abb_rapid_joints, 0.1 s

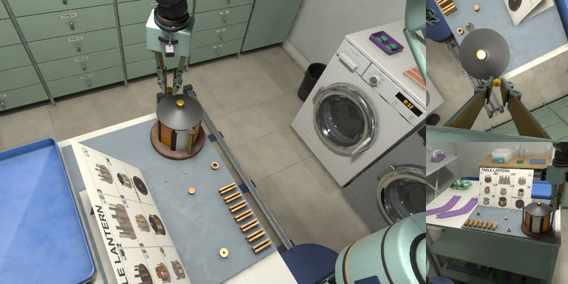R joints 65 49 76 0 55 60, 423 -842 1007, 0 0 -100, 82 -57 0, 22. Torso joints 155. Camera 713 -229 1686, -38 -43 -82, -87 48 15
MoveAbsJ [64.8,48.6,76.4,-0.4,54.8,60.5], vmax, fine, tool0;
g_MoveTo 22.4;
Set_torso [155.0];

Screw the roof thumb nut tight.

MoveAbsJ [64.8,48.6,76.5,0.0,54.9,71.8], vmax, fine, tool0;
g_MoveTo 17.7;
